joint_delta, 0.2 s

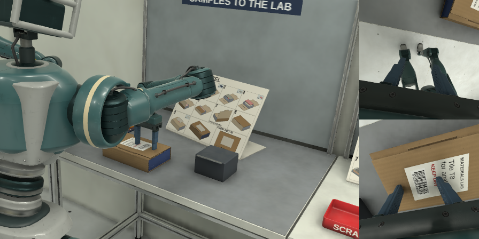R joints 98 29 -113 94 -83 72 -106, 476 -123 68, -1 -1 -100, 21 98 -1, 68. L joints 120 50 -122 127 -71 61 -125, 341 141 149, -5 -24 -97, -20 -95 25, 55. Torso joints 424. Base. Camera -746 -704 665, 88 33 -34, 37 -93 6

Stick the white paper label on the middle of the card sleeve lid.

R500510497507497500497499 L500499501500501500501500 B500500500
